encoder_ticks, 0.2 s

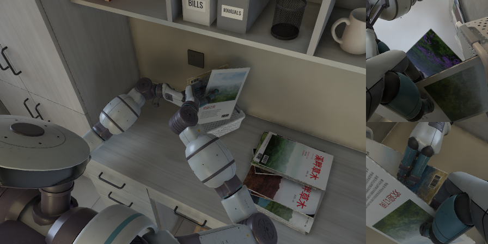R joints 75 31 -49 118 -7 -64 -28, 838 -86 298, 87 -48 -14, 48 88 1, 0, tips 21 45 152, 26 62 153, 6 64 153. L joints 68 19 -24 80 113 -58 -147, 884 -4 203, 75 -65 -9, 62 75 -22, 0, tips 21 -47 153, 30 -64 154, 6 -67 154. Torso joints 399. Camera -11 -457 1141, 56 35 -75, 48 -88 -5
2905,2403,1491,3389,1963,1316,1725,0,21,45,152,26,62,153,6,64,153,2818,2269,1777,2962,3334,1391,378,0,21,-47,153,30,-64,154,6,-67,154,399

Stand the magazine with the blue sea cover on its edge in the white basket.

2870,2402,1487,3398,1863,1344,1751,0,24,66,144,28,47,147,7,59,151,2817,2269,1777,2963,3334,1391,378,0,28,-71,144,29,-48,147,6,-59,150,399
